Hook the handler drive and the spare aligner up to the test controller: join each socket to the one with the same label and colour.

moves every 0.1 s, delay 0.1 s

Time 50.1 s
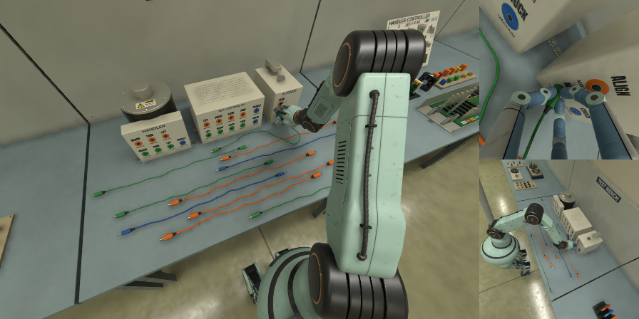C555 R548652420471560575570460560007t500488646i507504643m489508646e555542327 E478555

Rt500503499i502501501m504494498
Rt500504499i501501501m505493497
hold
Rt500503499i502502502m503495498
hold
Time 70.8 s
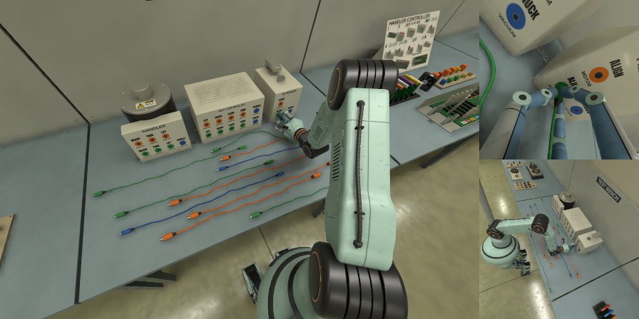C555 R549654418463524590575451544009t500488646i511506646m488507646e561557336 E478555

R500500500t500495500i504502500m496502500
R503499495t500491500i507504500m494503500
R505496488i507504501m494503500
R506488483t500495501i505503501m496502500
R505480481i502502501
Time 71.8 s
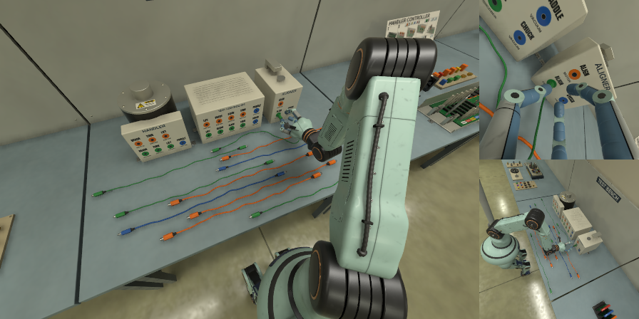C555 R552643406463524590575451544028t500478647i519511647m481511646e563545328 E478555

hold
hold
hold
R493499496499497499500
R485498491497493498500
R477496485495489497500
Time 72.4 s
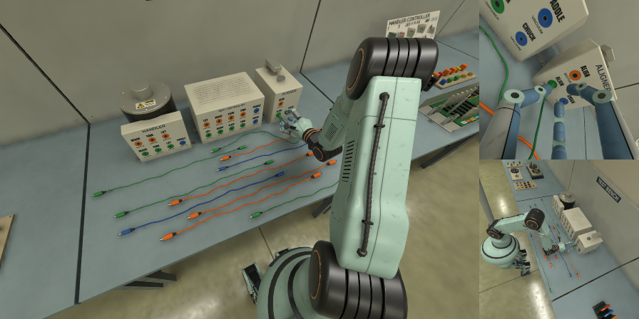C555 R551643405461525589574451546028t500478647i519511647m481511646e563544327 E478555

R473495482494487496500
R472496483493486496500
R471497484493485496500
R472498485493485495500
R473498486494485495500
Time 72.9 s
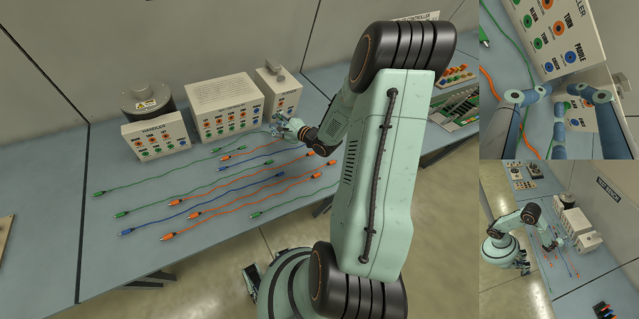C555 R536641396444537574557453567028t500478647i519511647m481511646e559537322 E478555

R474499488495485496500
R475500490497484497500
R477501492498484497500
R478502492498484496500
R478502492498484496500
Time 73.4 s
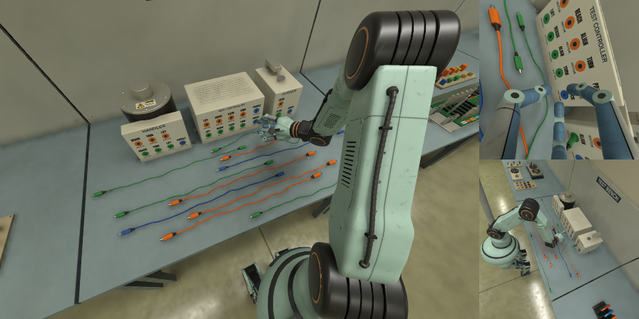C555 R522641389429547553532455583028t500478647i519511647m481511646e554534320 E478555

R478503492498484497500
R479504493498484497500
R478505494498483496500
R477505494498483496500
R476505494498484496500
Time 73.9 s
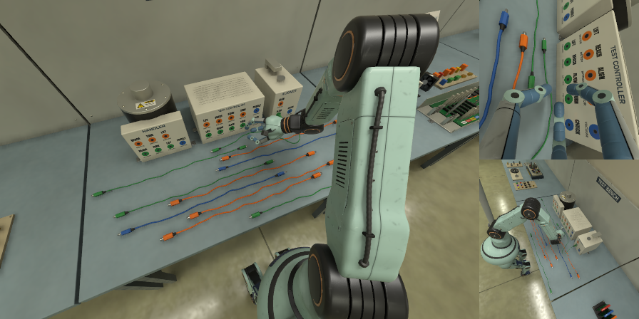C555 R510643385421554528502456590028t500478647i519511647m481511646e550536322 E478555

R474506493498484497500
R472508493499484497500
R470511495500484498500
R468515496500484498500
R466520498500484498500
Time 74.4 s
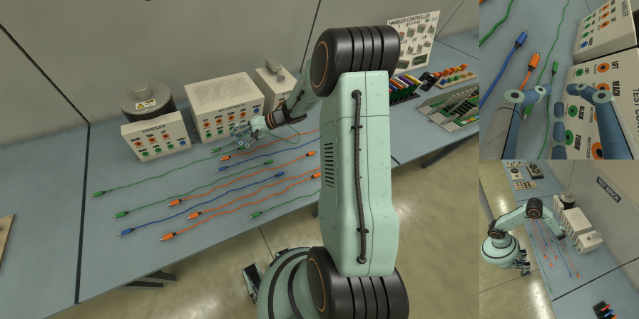C555 R495648380419559502473459587028t500478647i519511647m481511646e543541327 E478555

R465523500500485499500
R472520502500488499500
R481514502500491499500
R490507501
hold
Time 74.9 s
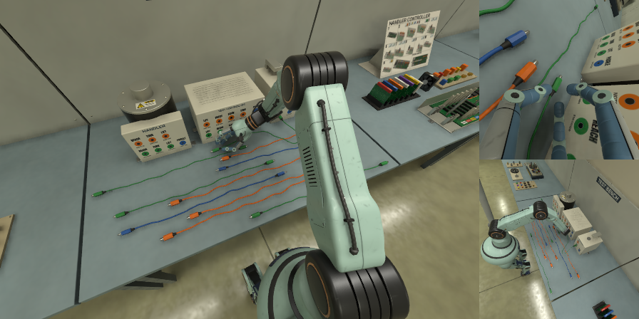C555 R479658380423562482450461577028t500478647i519511647m481511646e534554334 E478555

hold
hold
hold
R494502497500497500500
R489504495500495500500
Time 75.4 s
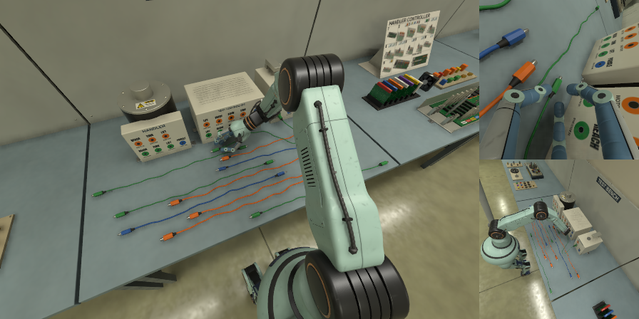C555 R478659380423561482450460577028t500478647i519511647m481511646e534555334 E478555

R489506496500496500500
R493505497
R497504498
R499503499
R500502500
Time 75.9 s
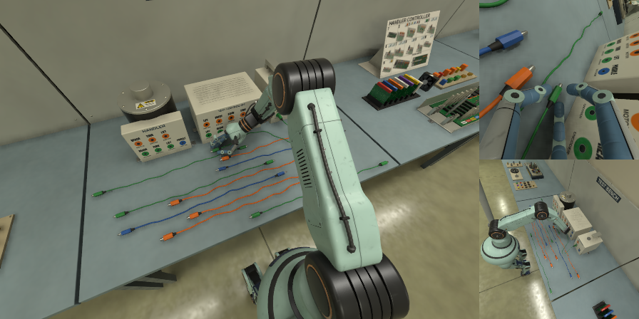C555 R474661378424561478446460574028t500478647i519511647m481511646e531558335 E478555

R500502500
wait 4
Rt500499500
hold
hold
R500501500t500504500i496497500m504498500
R500502500
Rt500504500i495497500m504498500
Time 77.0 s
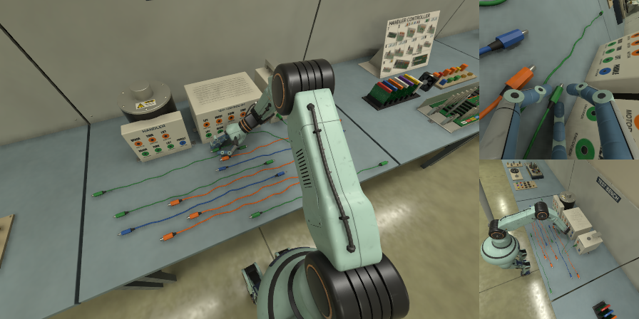C555 R474662378424561478446460574027t500479646i519511647m481511646e531558335 E478555

Rt500504500i496498500m504497500
Rt500503499i496498498m504497498
Rt500503499i496498498m504497498
Rt500503499i496498498m504497498
Rm503498499
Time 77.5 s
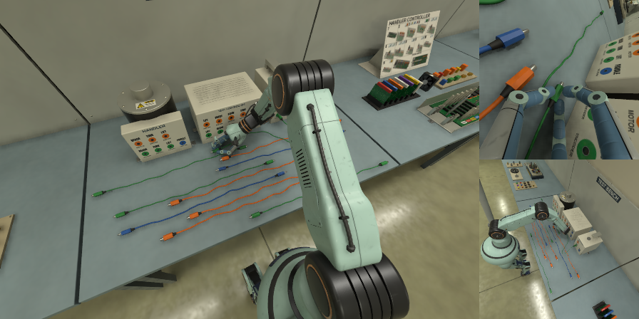C555 R474662378424561478446460574015t500484646i512507646m486508646e531558335 E478555

hold
hold
R500491500t500503499
R500482500
R502481500500505500500
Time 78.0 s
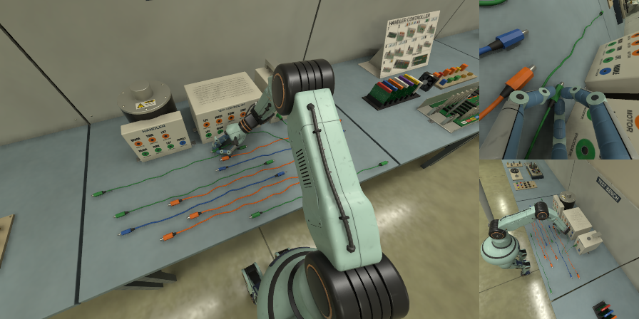C555 R474661378424561478446460574012t500485646i510506645m487509646e531557335 E478555

R503484499500511500500
R506487498500515500500
R508488498500516500500
R511490498500516500500
R512492498499516499500m502496499
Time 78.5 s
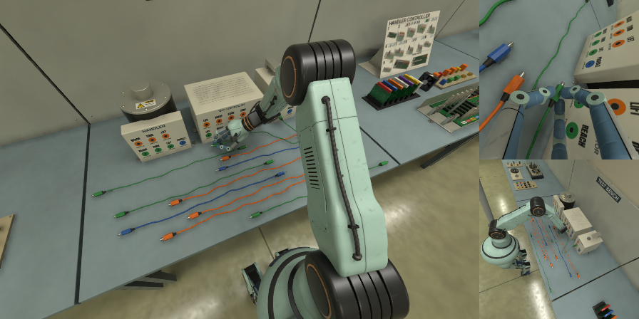C555 R477652378421561496465460585012t500485646i510506645m487509646e534543327 E478555

R512494498499516499500
R511496498500516500500
R510498500500516500500
R508500501500516500500
R507500501500516500500
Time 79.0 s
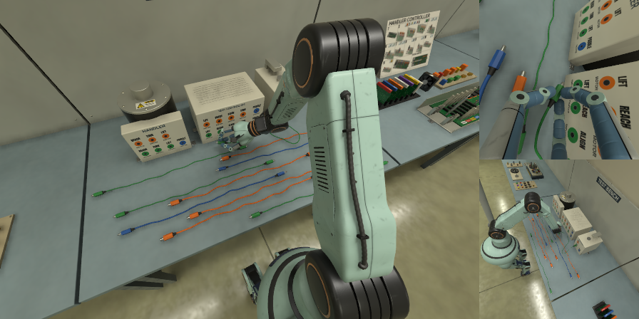C555 R483649378424562520492461592012t500485646i510506645m486508647e535536321 E478555

R507500500500516500500
R507499501500516500500
R507500501500516499500
R507500501500515499500
R507500501500516500500
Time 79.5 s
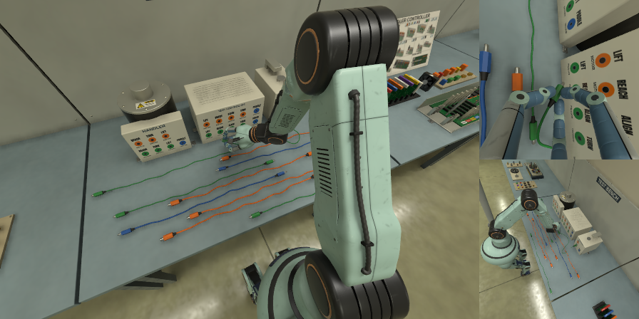C555 R487649379433562541519461590012t500485646i510506645m486508647e534531316 E478555

R507500501500517500500
R506500501500516500500
R506500502501516500500
R506500503501516500500
R506501503500516500500
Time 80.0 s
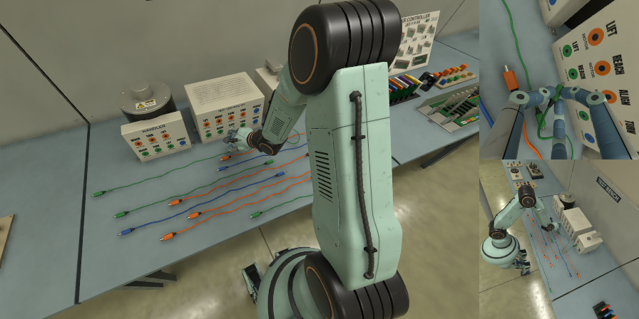C555 R491649380446562558543461581012t500485646i510506645m486508647e531530314 E478555

R506501504501516500500
R505502507502516500500
R503503509502516501500
R502505512502517501500
R502505513502516501500
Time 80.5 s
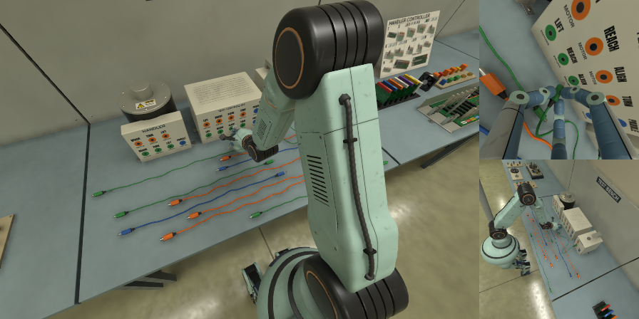C555 R494650384465560572565460565012t500485646i510506645m486508647e525530313 E478555

R502504511501513501500
R501503508501509500500
R500501504501505500500
hold
hold
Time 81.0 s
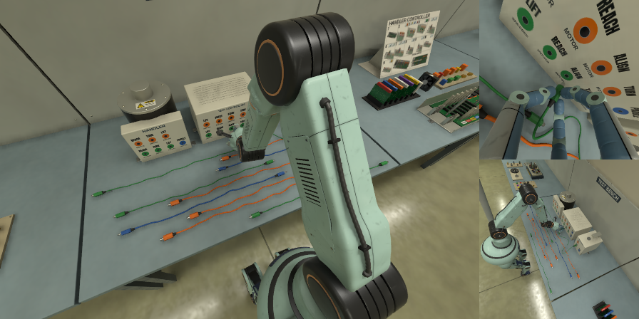C555 R495652389480558579578460549012t500485646i510506645m486508647e520533314 E478555

Rm504498498
hold
hold
hold
R499500502500499500500
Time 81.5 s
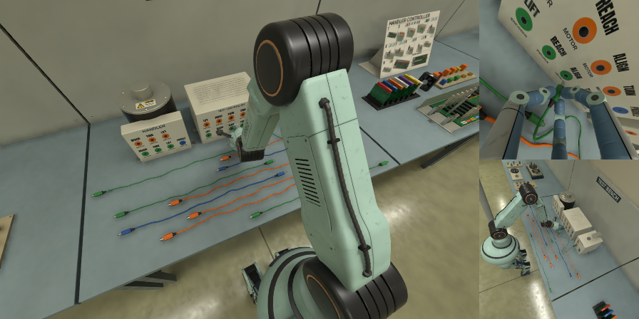C555 R495652389480558579578460549012t500485646i510506645m487509646e520534314 E478555

R498499504500498500500
R497499505499498500500
R497499504499498500500m502496499
R497499504500498499500
R498500504500498499500
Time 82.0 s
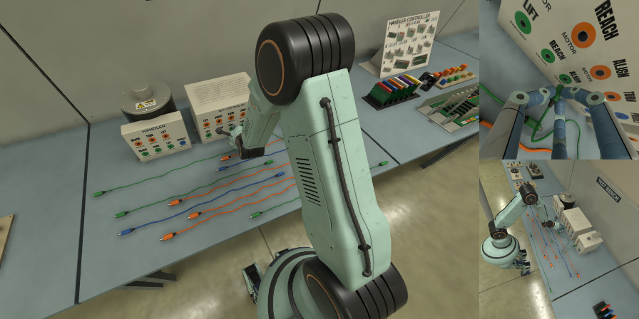C555 R494652391478559578576460551012t500485646i510506645m487508646e520534314 E478555

hold
R500500501
hold
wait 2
R500499500
R499499501
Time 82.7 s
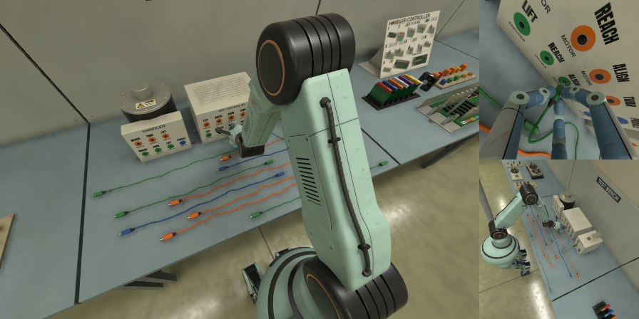C555 R494652392477559578575460552012t500485646i510506645m486508647e521534315 E478555

hold
R499500501
R499500502
hold
R500500502
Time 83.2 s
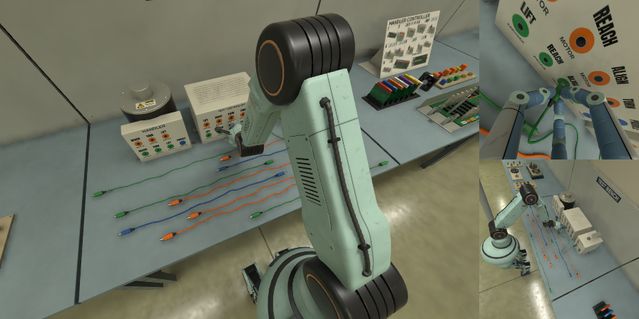C555 R493652393477559578575460552012t500485646i510506645m486508647e521534315 E478555

R500500502
R500500502m504498498
R499500502
R499500502
R499500503
